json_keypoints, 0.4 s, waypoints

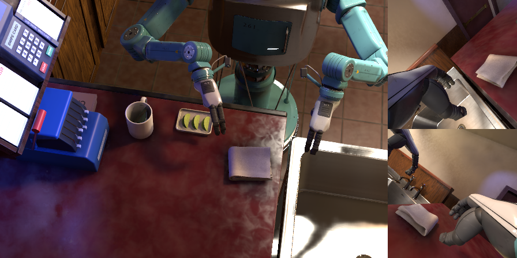R 624 -79 98, 48 30 -82, 80 23 55, 49, tips 15 15 125, 21 78 125, 4 78 126. L 633 185 116, 13 -6 -99, -99 7 -13, 61, tips 15 -9 124, 21 -85 125, 4 -85 125. Camera 1523 4 1612, -50 -9 -86, -17 99 0
{"right": {"points": [566.2, -114.7, 196.8, 596.4, -87.0, 78.9, 651.4, -70.9, 116.7], "thumb": [15.2, 14.6, 124.6], "index": [21.1, 78.4, 125.4], "middle": [4.0, 78.2, 125.5]}, "left": {"points": [617.6, 192.1, 235.0, 592.9, 187.5, 110.8, 673.3, 181.6, 121.7], "thumb": [15.1, -8.9, 124.0], "index": [21.0, -85.0, 125.3], "middle": [4.1, -85.4, 125.5]}}

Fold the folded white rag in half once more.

{"right": {"points": [559.0, -150.7, 258.6, 570.8, -133.5, 135.5, 630.9, -114.4, 163.1], "thumb": [15.4, 14.7, 124.6]}, "left": {"points": [617.9, 192.5, 234.5, 593.0, 187.8, 110.3, 673.7, 182.0, 121.2], "thumb": [15.3, -8.6, 124.0], "index": [20.9, -85.6, 125.0], "middle": [4.1, -85.6, 125.5]}}
